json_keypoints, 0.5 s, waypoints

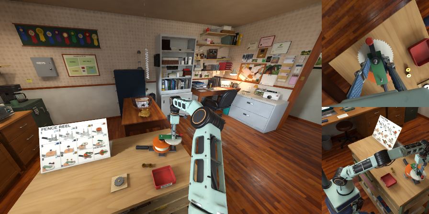R 604 -274 152, 0 0 -100, -91 41 0, 41. Camera 5 98 682, 84 -37 -39, -40 -92 0
{"arm": {"points": [604.0, -274.3, 272.2, 631.4, -286.5, 152.1, 576.2, -261.4, 152.3]}}

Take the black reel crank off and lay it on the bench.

{"arm": {"points": [603.6, -273.8, 272.2, 619.2, -280.9, 152.2, 588.5, -267.1, 152.2]}}
